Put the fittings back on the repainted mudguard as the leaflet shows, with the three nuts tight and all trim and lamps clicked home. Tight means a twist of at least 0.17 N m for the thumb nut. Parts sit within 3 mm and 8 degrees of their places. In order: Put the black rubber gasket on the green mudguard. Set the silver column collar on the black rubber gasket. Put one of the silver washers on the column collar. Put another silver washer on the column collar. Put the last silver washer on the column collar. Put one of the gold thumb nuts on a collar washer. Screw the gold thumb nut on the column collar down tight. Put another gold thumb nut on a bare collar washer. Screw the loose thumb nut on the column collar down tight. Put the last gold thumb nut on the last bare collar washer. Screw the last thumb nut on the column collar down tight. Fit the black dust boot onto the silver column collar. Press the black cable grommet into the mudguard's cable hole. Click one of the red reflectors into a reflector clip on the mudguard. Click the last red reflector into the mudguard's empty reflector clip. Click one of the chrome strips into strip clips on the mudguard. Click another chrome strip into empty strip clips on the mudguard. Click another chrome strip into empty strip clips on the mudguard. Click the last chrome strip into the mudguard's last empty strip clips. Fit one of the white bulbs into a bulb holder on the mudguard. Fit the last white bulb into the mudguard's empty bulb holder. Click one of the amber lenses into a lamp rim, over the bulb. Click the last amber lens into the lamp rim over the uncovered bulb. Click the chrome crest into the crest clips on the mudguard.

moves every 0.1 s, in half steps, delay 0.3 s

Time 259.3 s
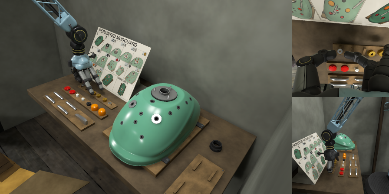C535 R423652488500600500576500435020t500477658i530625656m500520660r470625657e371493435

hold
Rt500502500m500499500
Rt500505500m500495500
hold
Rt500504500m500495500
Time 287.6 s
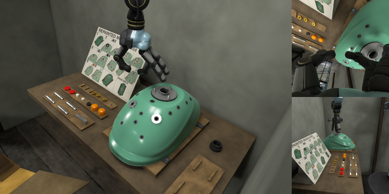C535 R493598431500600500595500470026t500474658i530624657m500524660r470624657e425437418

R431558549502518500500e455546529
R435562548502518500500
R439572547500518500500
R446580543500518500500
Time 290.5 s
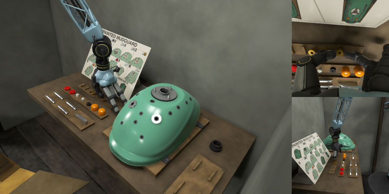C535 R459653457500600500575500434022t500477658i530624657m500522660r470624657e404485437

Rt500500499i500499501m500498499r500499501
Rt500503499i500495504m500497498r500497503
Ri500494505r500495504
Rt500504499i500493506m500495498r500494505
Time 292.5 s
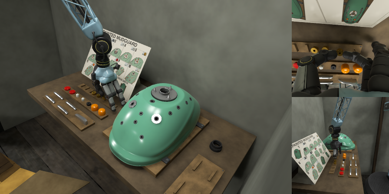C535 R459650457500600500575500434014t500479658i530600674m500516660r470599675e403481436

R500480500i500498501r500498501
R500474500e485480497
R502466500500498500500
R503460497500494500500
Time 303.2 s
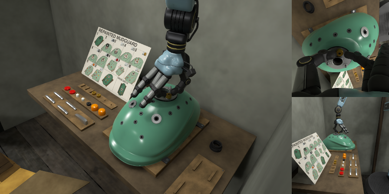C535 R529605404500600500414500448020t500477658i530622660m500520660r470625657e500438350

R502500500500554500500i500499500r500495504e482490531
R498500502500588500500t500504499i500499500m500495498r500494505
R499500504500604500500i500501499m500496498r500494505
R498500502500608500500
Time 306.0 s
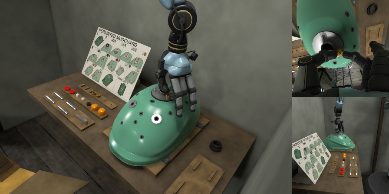C535 R530605404500600501546501411013t500480658i530595676m500516660r470595676e459445406

R498502498500586500500m500487493r500499500
R498502500498584500500
R498502500498584500500
R498502500500584500500e478526521
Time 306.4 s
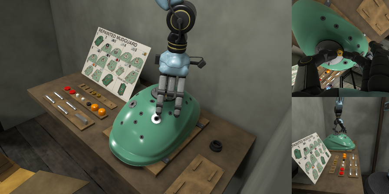C535 R530605403500600501480501402013t500480658i530595677m500516660r470595676e452451414

R500502500500560500500
R500502500500526500500
hold
hold
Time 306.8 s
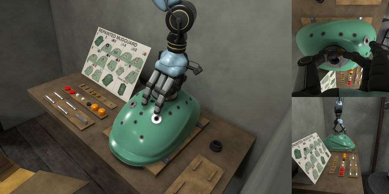C535 R529605404500600500425500434013t500480658i530595677m500516660r470594676e447456419

R500502500498500500500t500506497m500491496
R500502500500504500500t500502499m500497499
R500502500500500500500t500499500m500501500
R500502500500488500500
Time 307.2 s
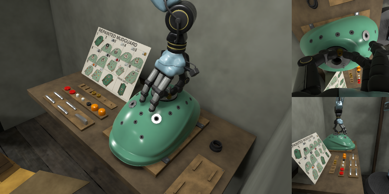C535 R529605404500600500417500444013t500480658i530595677m500516660r470594676e446457420

R500502498500458500500t500498500e537458465
R500502498500426500500t500498500m500502500e560436441
R502500498500412500500t500497500m500503500
R502498500500410500500m500503500
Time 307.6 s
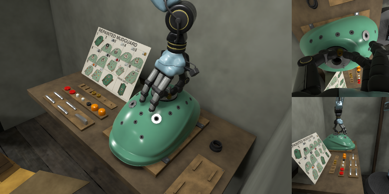C535 R529605404500600500418500442014t500479658i530595677m500516660r470594676e446457420

R499500504500410500500t500498500
R502500500500410500500t500499500i500507497r500507497
R502500498500408500500t500501500i500517491r500516491
R500498500500404500500i500523486r500517491
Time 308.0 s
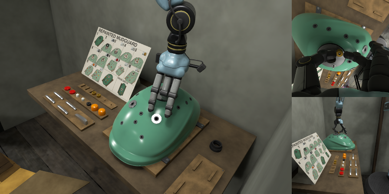C535 R529606403500600500467500406019t500476658i530595677m500519660r470594676e456447409

R498498500500402500500t500502500i500519487r500516490
R502498500500402502500i500512491r500514490
R502500500500400502500i500508493r500512490
R502500502500398500500i500506495r500509493
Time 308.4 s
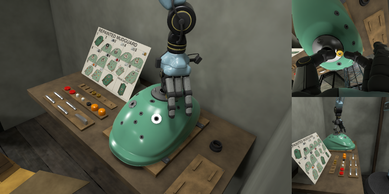C535 R530606404500600500537500407020t500476658i530609669m500520660r470607670e463442402

R500498502500398500500
R500500500500398500500
R500500500500400502500
R500500500500400502500
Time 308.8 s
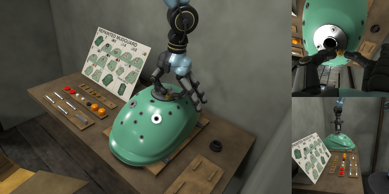C535 R530606404500600500592500460019t500477658i530622659m500520660r470622659e471437393

R500498500500398500500r500501499
R500500500500398500500
R498500500500400502500
R498500500500400502500
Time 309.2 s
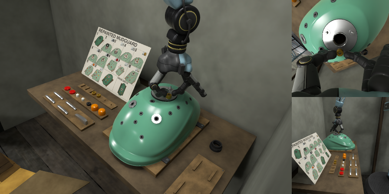C535 R530606404500600500593500536019t500477658i530625657m500520660r470624657e478435383

R498500500500398500500
R498500500500398500500
R498500498500400500500
R498500498500400502500e526504459
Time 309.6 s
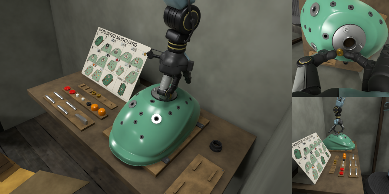C535 R530605404500600500540500592019t500477658i530625657m500520660r470625657e484434374

R498500498500398502500
R500500498500398500500
R500500498502400500500
R500500500502400502500
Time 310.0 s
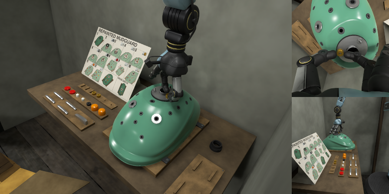C535 R529605404500600500463500593019t500477658i530625657m500520660r470625656e490435365

R500500498500400500500
R500500500500398500500
R498500500500398500500
R502500498500402500500
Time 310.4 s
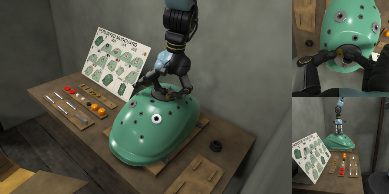C535 R529605404500600500408500539019t500477658i530625657m500520660r470625656e496437355

R502500498500410500500m500498500
R500500500500448500500m500495500
R498500500502488500500
R498500500500506500500m500499500
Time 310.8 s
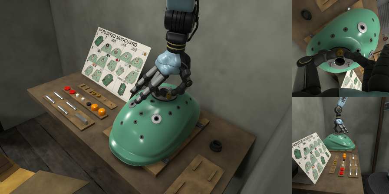C535 R529605404500600500407500463019t500477658i530625657m500520660r470625656e502440345

R500500500500516500500t500504499i500499501m500496498r500497502
R502500500500548500500i500497502r500495505
R500500500500582500500i500496503r500494505
R500500502500598500500t500504499m500496498r500495504
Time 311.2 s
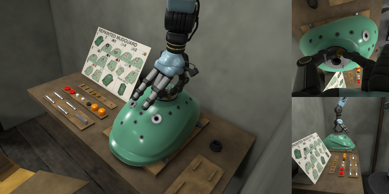C535 R529605404500600500417500444015t500477658i530625657m500516660r470625656e504442342

R500500502500602500500i500495504r500496503
R500500502500604500500r500498502
R498502502500606500500m500495498r500498501
R500502502500608500500
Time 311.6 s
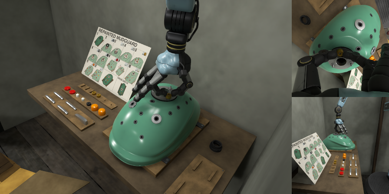C535 R529605404500600500400500494014t500479658i530621660m500516660r470619662e500439349

R500502502500608500500i500499501r500499501
R500502502500608500500i500499501
R502502502500608500500
R502502500500606500500e468498550
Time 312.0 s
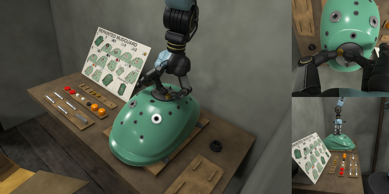C535 R529605404500600500428500569014t500480658i530617663m500517660r470616664e494436359

R502500500500606500500
R502500500500608500500t500504498i500498502m500493497
R502502500500608500500i500497502
R502502500498608500500t500505497i500498501m500492496r500499501
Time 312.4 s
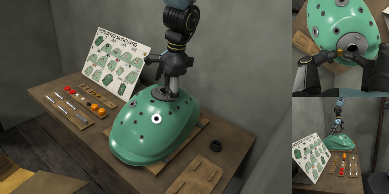C535 R530605404500600500502500600014t500480658i530616664m500517660r470617664e487434369

R502502498498608500500i500500499m500491496
R502502498500606500500t500506497i500497502m500490495
R502502498500606500500t500507497i500495503
R500502498500608500500i500494504m500489495
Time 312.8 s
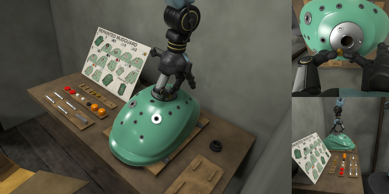C535 R530605404500600500576500565014t500479658i530613666m500516660r470616664e481434379

R500502498498608498500t500508496i500494503m500488494r500499501
R500502498498606500500i500495503r500498501
R500502498500602500500t500509495i500496503m500487493r500497502
R500502498500600498500i500496503
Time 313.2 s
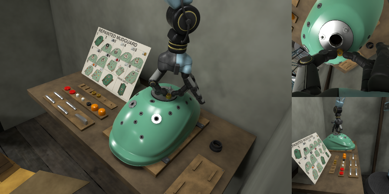C535 R530605404500600501599500488014t500479658i530610668m500516660r470616665e474436388

R498502498498600498500t500510495i500495503m500486492r500494504
R498502498498598500500i500495502m500485492r500493504e462526548
R498502498500594500500i500495502m500484491r500493504
R498502498500592500500i500495502r500494504
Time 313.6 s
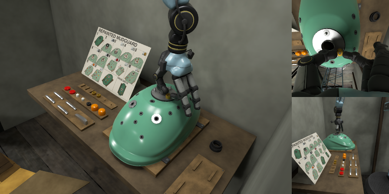C535 R530605404500600501560500420014t500479658i530605672m500516660r470613667e467440397

R498502498498592500500i500496502r500493504
R498502498498590500500m500485492
R498502498500588500500i500498501r500497501e467530536
R498502500500586500500r500497501e460538542
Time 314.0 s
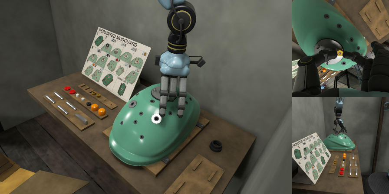C535 R530605404500600501491501400013t500480658i530598674m500516660r470605671e459444406

R498502500498574500500
R498502500498542500500t500509495m500486493r500496502
Rr500496502
R498502500500500500500i500499501
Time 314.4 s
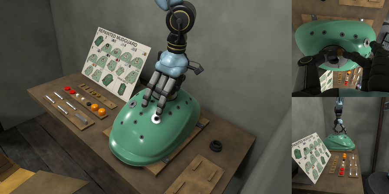C535 R529605404500600501430500429013t500480658i530596676m500516660r470599674e452451414

hold
Rt500506497i500499500m500491496
R498502500500502500500t500501499i500500499m500498499r500501500
R498502500500504500500t500499500i500501499m500501500
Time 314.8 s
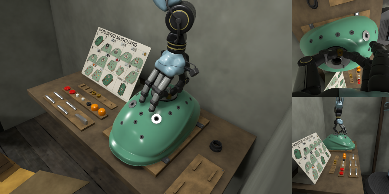C535 R529605404500600500417500444013t500480658i530595676m500516660r470595676e450453416

R498502500500500500500
R498502500500484500500t500499500m500502500e512490489
R500502498500450500500t500498500m500502500e534470468
R502500498500422500500t500497500m500503500
R502498498500412500500t500497500
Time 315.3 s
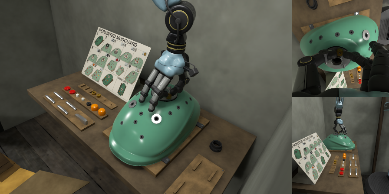C535 R529605404500600500417500445014t500479658i530595676m500517660r470596676e450453416

R500498500500412500500t500497500
R500498500500410500500t500499500i500504499r500503498
R504500499500408500500t500501500i500514493r500514492
R504500499500406500500t500502500i500517490r500516490
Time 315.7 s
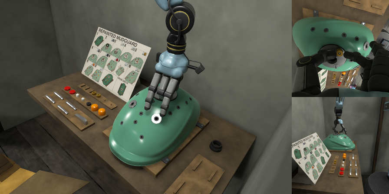C535 R529606403500600500454500411020t500476658i530596675m500519660r470596676e456446409

R502500500500404502500i500516490r500516490
R502500500500404500500i500515489r500515489
R502500500500402500500t500501500i500512491r500513490
R500500502500398500500
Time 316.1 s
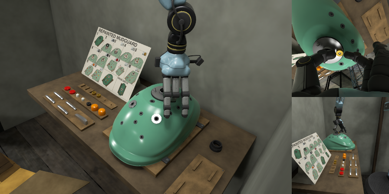C535 R530606403500600500523500403021t500476658i530607670m500520660r470606671e464441401

R500500502500398500500i500505496r500505496
R500500500500398502500i500502498
R500498500500398502500
R500498500500400500500
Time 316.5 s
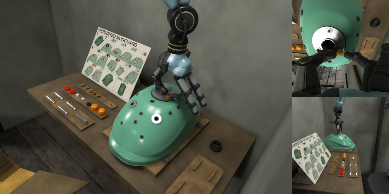C535 R530606404500600500584500446019t500477658i530622659m500520660r470622659e471438393

R500498502500400500500
R500500502500398500500
R500500500500398500500
R498500498500400502500
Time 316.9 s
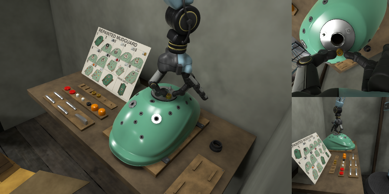C535 R530606404500600500598500521019t500477658i530624657m500520660r470624657e478435383

R498500500500400502500
R498502500500400500500
R498502500500398500500
R496500501500398502500
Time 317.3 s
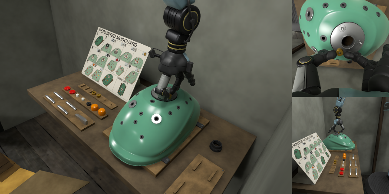C535 R530606404500600500554500584019t500477658i530624657m500520660r470624657e484434374

R496500499500400502500
R498500498500400500500
R498500500502398500500
R500500500500398500500
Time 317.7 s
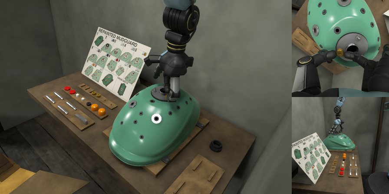C535 R529606404500600500478500597019t500477658i530624657m500520660r470624657e491435365

R502500498500400500500
R500502498500400502500e525516457
R497502497500398502500
R500500498502400500500
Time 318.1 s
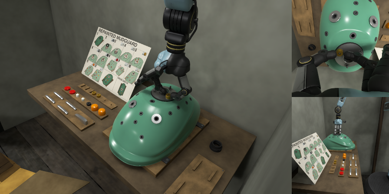C535 R529606404500600500415500553019t500477658i530624657m500520660r470624657e497437355

R500500498502402500500
R500500498500416500500m500498500
R500500500500456500500m500495500
R500500502500492500500
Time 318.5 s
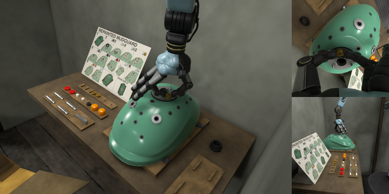C535 R529606404500600500402500478019t500477658i530624657m500520660r470624657e502440345

R500500500500508500500t500501499m500499499
R500500500500520500500t500504499i500498502m500496498r500498502
R500500502500552500500i500495504r500497503
R498500502500582500500t500504499i500494505
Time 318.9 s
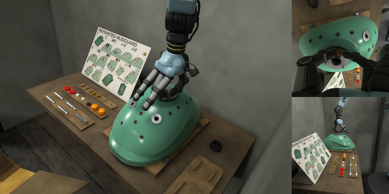C535 R529606404500600500418500443016t500477658i530624657m500517660r470624657e505443340

R498500502500598500500i500495504r500497502
R500500502500602500500i500497503
R500500502500604500500i500498502r500499501
R500500502500606500500i500498502r500497503
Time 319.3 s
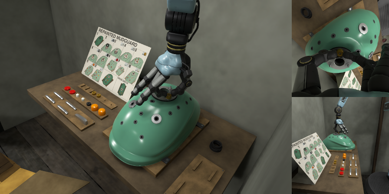C535 R529606404500600500403500477015t500479658i530620660m500517660r470622660e502440345

R500502502498608500500
R500500502498608500500m500495498r500499500
R500500502500608500500
R500500502500608500500i500501499
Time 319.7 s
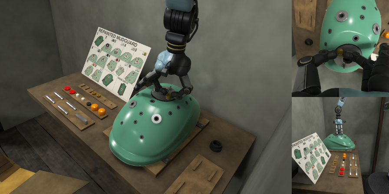C535 R529606404500600501416500554014t500479658i530617663m500517660r470620661e496437355

R500500500500608500500
R500500500500606500500
R500500500498606500500i500499501m500496498r500505496
R502502500498608500500i500498501
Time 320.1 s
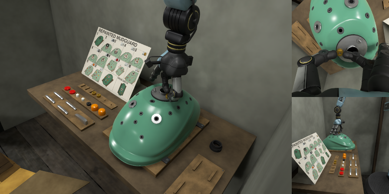C535 R530606404500600500484500599014t500479658i530617664m500516660r470615665e490435366

R500502500500608500500t500505498m500494497
R500502498500608498500i500498501r500503497
R500502498500606498500t500506498i500497502m500493497r500502499
R500502498500606500500i500496503m500492496r500501499
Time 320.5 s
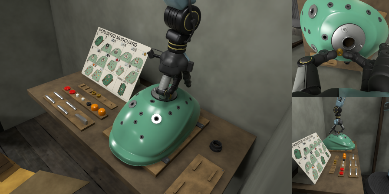C535 R530606404499600500562500578014t500479658i530617664m500516660r470615665e484434375

R500502498500608500500
R500502498498608500500t500506497i500496503m500490495r500499500
R500502498498608500500t500507497i500496503m500489495r500496503
R500502498500606500500t500507496i500495503m500488494r500494504
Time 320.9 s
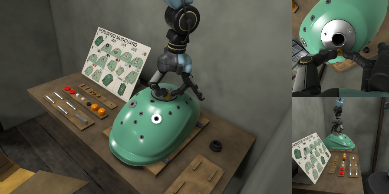C535 R530606404500600501600500507014t500479658i530613666m500517660r470616665e477435384

R498502498500604500500t500508496r500492505
R498502498498600500500i500496502m500487493r500494504
R498502498498596500500t500509495i500496502m500486493r500494504
R498502498498594498500i500495503m500486492r500493504
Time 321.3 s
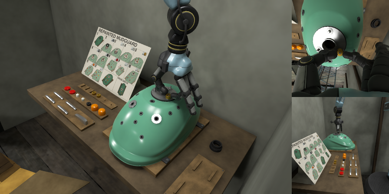C535 R530606404500600501572501431014t500480658i530609669m500516660r470613666e470438394

R498502498498592500500t500510495i500494503m500485492
R498502500500592500500t500510494i500494503m500484491r500495502
R496502501500590500500i500495503r500495503e466528539
R496502501498588500500i500496502r500494503
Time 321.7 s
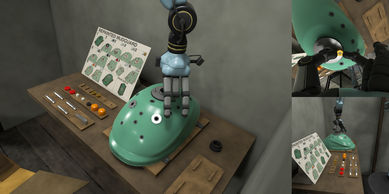C535 R530606404500600500505500400014t500480658i530603672m500516660r470605671e462442403

R496504501498586500500m500485492e464534539
R498502500500568500500t500510495i500497501e470530531
R498502500500534500500
hold
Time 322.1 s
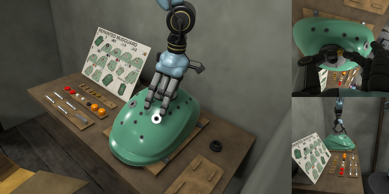C535 R530606404500600500439500420014t500480658i530597675m500517660r470599675e455448411

hold
R498502500498500500500t500508496m500488494r500499500
R498502500498502500500t500503499m500495498
R498502500500500500500t500499500m500501500r500501500
